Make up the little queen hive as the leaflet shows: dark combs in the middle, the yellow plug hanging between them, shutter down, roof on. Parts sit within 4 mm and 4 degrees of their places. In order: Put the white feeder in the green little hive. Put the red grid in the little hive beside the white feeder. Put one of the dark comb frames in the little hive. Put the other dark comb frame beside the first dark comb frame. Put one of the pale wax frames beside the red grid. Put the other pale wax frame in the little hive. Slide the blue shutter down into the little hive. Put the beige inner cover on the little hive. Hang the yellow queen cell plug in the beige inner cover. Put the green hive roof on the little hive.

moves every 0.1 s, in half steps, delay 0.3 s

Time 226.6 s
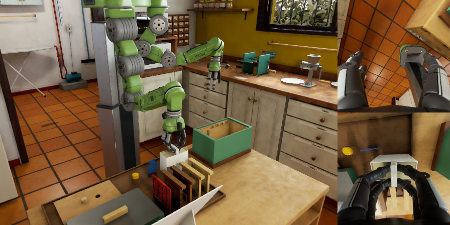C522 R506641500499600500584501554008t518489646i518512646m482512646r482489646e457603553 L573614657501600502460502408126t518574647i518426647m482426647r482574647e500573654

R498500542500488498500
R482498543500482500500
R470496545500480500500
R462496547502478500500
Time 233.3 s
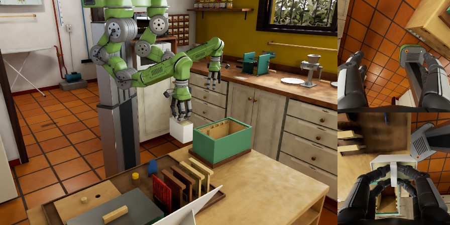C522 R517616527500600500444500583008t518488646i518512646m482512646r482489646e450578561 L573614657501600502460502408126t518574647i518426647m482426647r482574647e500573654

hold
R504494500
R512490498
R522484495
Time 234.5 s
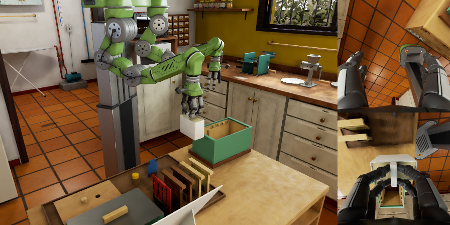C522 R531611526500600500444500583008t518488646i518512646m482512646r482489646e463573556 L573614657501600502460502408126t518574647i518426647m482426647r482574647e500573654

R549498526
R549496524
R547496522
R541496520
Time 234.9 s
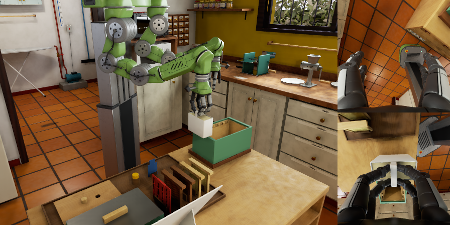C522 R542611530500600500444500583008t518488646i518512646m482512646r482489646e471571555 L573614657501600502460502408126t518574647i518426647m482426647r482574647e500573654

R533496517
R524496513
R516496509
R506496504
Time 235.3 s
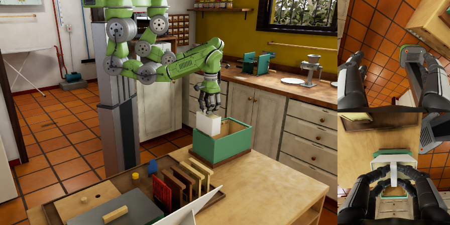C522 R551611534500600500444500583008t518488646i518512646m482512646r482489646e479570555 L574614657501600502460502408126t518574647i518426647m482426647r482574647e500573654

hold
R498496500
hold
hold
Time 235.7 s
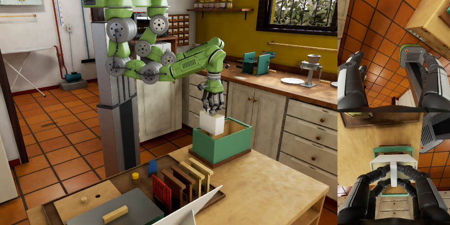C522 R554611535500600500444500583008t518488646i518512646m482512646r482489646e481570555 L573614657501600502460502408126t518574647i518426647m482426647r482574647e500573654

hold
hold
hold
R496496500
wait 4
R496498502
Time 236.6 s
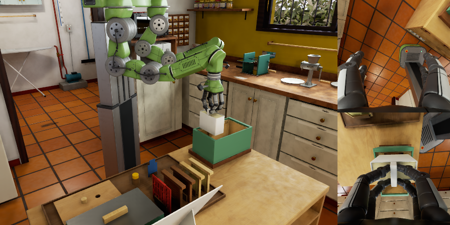C522 R554611535500600500444500583008t518488646i518512646m482512646r482489646e481570555 L573614657501600502460502408126t518574647i518426647m482426647r482574647e500573654

R496500502
R496502500
R498504500
R496508500
R496508500
R496508500
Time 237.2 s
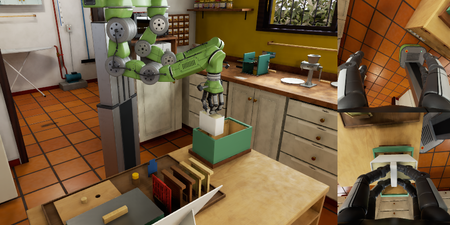C522 R554612535500600500444500583008t518488646i518512646m482512646r482489646e480571555 L573614657501600502460502408126t518574647i518426647m482426647r482574647e500573654

R496508500
R496508500
R498508500
R498506500
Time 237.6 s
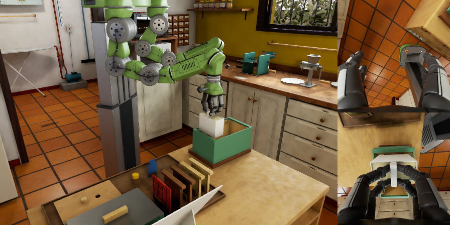C522 R553615535500600500444500583008t518488646i518512646m482512646r482489646e480572555 L573614657501600502460502408126t518574647i518426647m482426647r482574647e500573654

R498508500t500523488m500468481r500533479
R498508502
R498510502
R498496500
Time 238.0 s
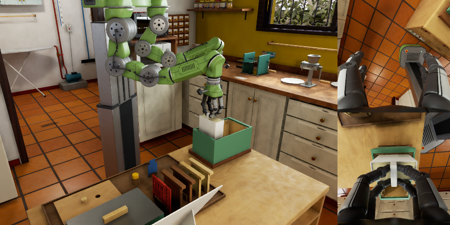C522 R554617535500600500444500583007t518488646i518512646m482512646r482489646e480573555 L573614657501600502460502408126t518574647i518426647m482426647r482574647e500573654

R496490500i500469482m500469482
hold
hold
hold
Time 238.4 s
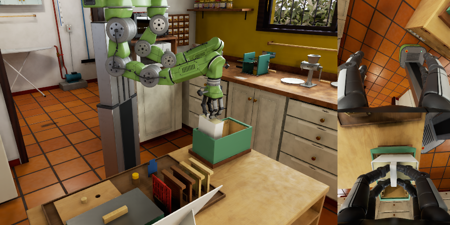C522 R554617535500600500444500583007t518488646i518512645m482512645r482488646e480573555 L573614657501600502460502408126t518574647i518426647m482426647r482574647e500573654

hold
R498494502
R500492502498500500500
hold
R498492500496498498500
R498492500496498498500
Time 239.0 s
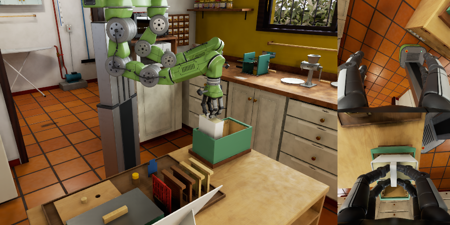C522 R554617535500600500444501583007t518488646i518512645m482512645r482488646e480573555 L573614657501600502460502408126t518574647i518426647m482426647r482574647e500573654

R498492500496500498500
R498494500496500498500
R498494500
hold
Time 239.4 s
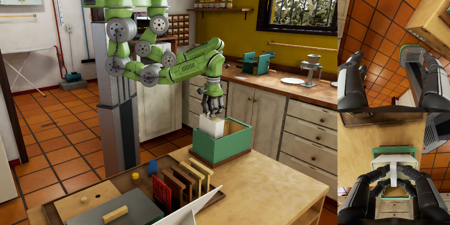C522 R554616535501600497443503582007t518488646i518512645m482512645r482488646e480573556 L573614657501600502460502408126t518574647i518426647m482426647r482574647e500573654

hold
hold
hold
hold
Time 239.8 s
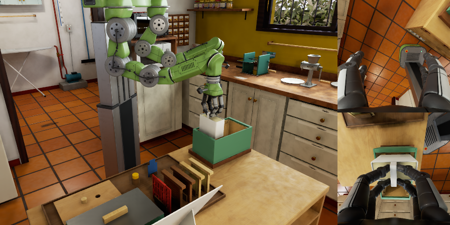C522 R554615535502600496443505582007t518488646i518512645m482512645r482488646e479574556 L573614657501600502460502408126t518574647i518426647m482426647r482574647e500573654

R496498502
R498502500
R498504500
R498504498
R496508500
R496510500
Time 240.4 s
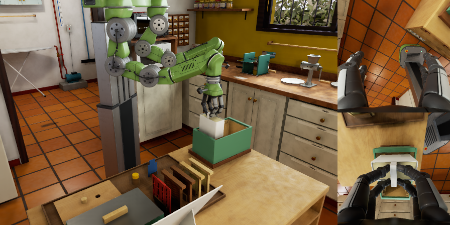C522 R554616535502600496444505582007t518488646i518512645m482512645r482488646e479574556 L573614657501600502460502408126t518574647i518426647m482426647r482574647e500573654

R496510500
R498506500
R498506500
R496508500
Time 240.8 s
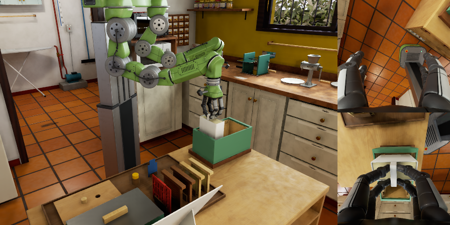C522 R554619535502600496443505582007t518488646i518512645m482512645r482488646e479575556 L573614657501600502460502408126t518574647i518426647m482426647r482574647e500573654

R496508500
R496508500
R498508502
R498508502
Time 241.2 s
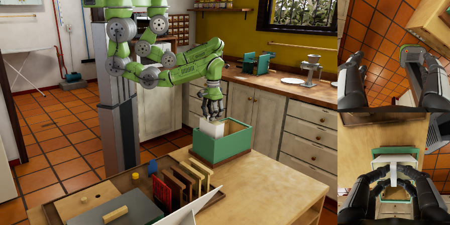C522 R554621535502600496443505582007t518488646i518512645m482512645r482488646e479577556 L573614657501600502460502408126t518574647i518426647m482426647r482574647e500573654

R498508502
R498508500
R496508500
R496508500
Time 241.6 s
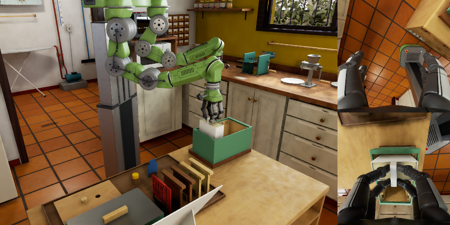C522 R554623535502600496443505582007t518488646i518512645m482512645r482488646e478578556 L573614657501600502460502408126t518574647i518426647m482426647r482574647e500573654

R496508500
R498508500t500524486m500469483r500534478
R498508500
R498508500
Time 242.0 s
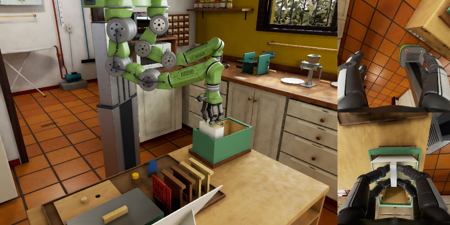C522 R554626535502600496444505582007t518488646i518512645m482512645r482488646e478579556 L573614657501600502460502408126t518574647i518426647m482426647r482574647e500573654

R498508500
R498508500
R498508500
R498508500
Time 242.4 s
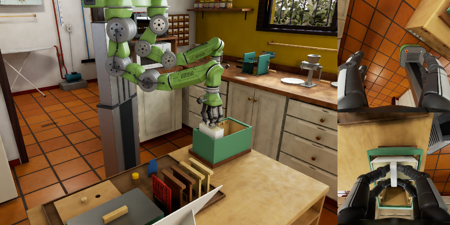C522 R554628535502600496444505582007t518489646i518512646m482512646r482489646e478580556 L573614657501600502460502408126t518574647i518426647m482426647r482574647e500573654

R498508502
R498508502
R500506500
R498506500
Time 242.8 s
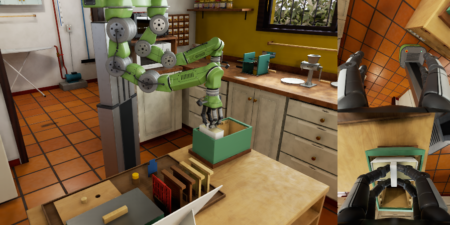C522 R554631535502600496443505582007t518489646i518512646m482512646r482489646e478581556 L573614657501600502460502408126t518574647i518426647m482426647r482574647e500573654

R498508500
R496510502
R498508500500500498500
R496508500
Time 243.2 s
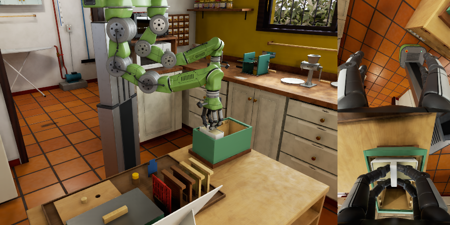C522 R554633535502600496444505582007t518489646i518512646m482512646r482489646e478582556 L573614657501600502460502408126t518574647i518426647m482426647r482574647e500573654

R496508500
R496510500
R498508500
R498508500
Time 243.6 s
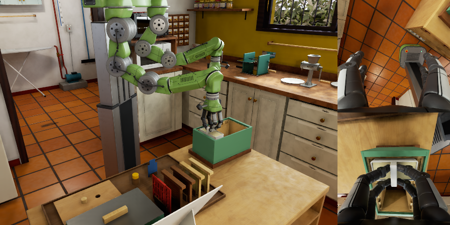C522 R554636535502600496444505582007t518489646i518512646m482512646r482489646e477583556 L573614657501600502460502408126t518574647i518426647m482426647r482574647e500573654

R498508502
R496508502
R496506500
R496508500
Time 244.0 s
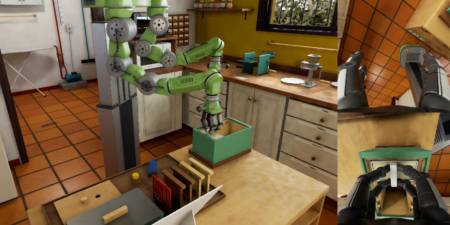C522 R554638535502600496444505582007t518489646i518512646m482512646r482489646e477584556 L573614657501600502460502408126t518574647i518426647m482426647r482574647e500573654

R498508500
R498508500
R498508500
R498508500
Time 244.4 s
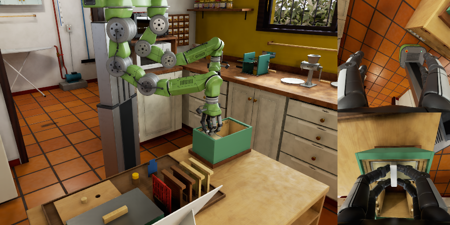C522 R554641535502600496444505582007t518489646i518512646m482512646r482489646e476585556 L573614657501600502460502408126t518574647i518426647m482426647r482574647e500573654

R498508500
R498508500
R496508500
R498506502
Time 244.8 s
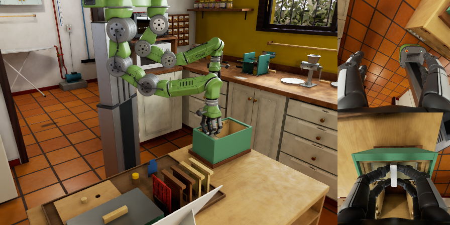C522 R554643535502600496444505582007t518489646i518512646m482512646r482489646e476585556 L573614657501600502460502408126t518574647i518426647m482426647r482574647e500573654

R498504502
R498504500
R498494500
hold
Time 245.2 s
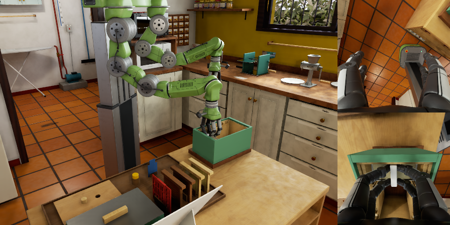C522 R554645535502600496444505582007t518489646i518512646m482512646r482489646e476586556 L573614657501600502460502408126t518574647i518426647m482426647r482574647e500573654

R498494500
hold
hold
hold
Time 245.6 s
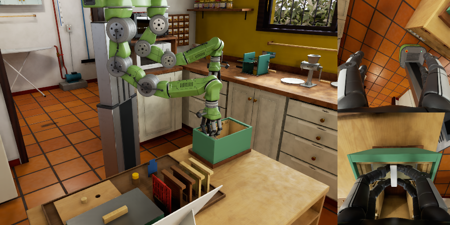C522 R554645535502600496444505582007t518489646i518512646m482512646r482489646e476586556 L573614657501600502460502408126t518574647i518426647m482426647r482574647e500573654

R498496500t500515493i500480491m500480491r500522488
Rt500503499i500496499m500496499r500504499
Rt500499500i500501500m500501500r500499500
Rt500499500m500501500r500499500
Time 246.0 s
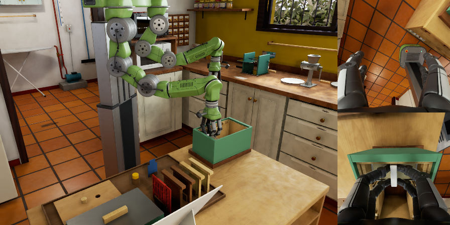C522 R554645535502600496444505582007t518489646i518512646m482512646r482489646e476586556 L573614657501600502460502408126t518574647i518426647m482426647r482574647e500573654

Rt500499499i500501499m500501499r500499499
Rt500498499i500501499m500502499r500498499
Rt500492500i500507500m500507500r500492500
Rt500491500i500509500m500509500r500491500
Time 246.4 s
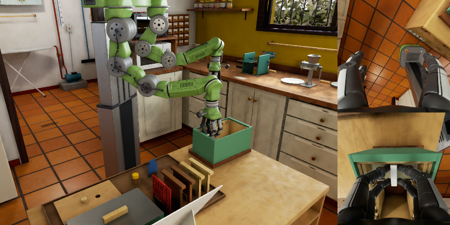C522 R554645535502600496444505582013t518486646i518515646m482515646r482486646e476586556 L573614657501600502460502408126t518574647i518426647m482426647r482574647e500573654

Rt500493501i500507501m500507501
Rr500496500
hold
R496500500i500501500
hold
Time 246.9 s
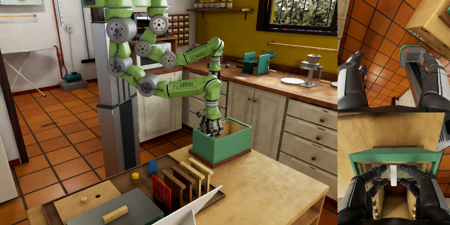C522 R554645535502600496444505582031t518476647i518523647m482524647r482477646e476586556 L573614657501600502460502408126t518574647i518426647m482426647r482574647e500573654

R496500500
R498500500
hold
R498500500
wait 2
R498486500
R496472498
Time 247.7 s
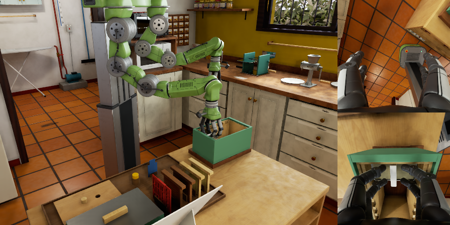C522 R554645535502600496444505582032t518476647i518524647m482524647r482476646e476586556 L573614657501600502460502408126t518574647i518426647m482426647r482574647e500573654

R496454498
R494446496
R492440488500506500500
R485446473500514502500
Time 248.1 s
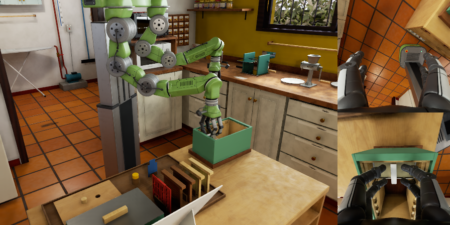C522 R554640535503600496444505582032t518476647i518524647m482524647r482476646e476584556 L573614657501600502460502408126t518574647i518426647m482426647r482574647e500573654

R472466457502524502500
R462488443502532500500
R454500436502534500500
R454502434500536500500
